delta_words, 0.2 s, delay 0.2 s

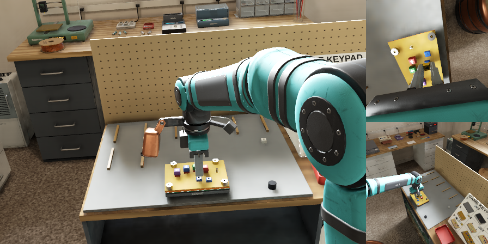R 4 604 823, 0 100 0, 3 0 -100, 17. Base. Camera 1412, -3 49 87, 100 6 0

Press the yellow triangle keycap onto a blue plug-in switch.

R left 2 down 8 near 1 ccw 1 close 6 B500500500
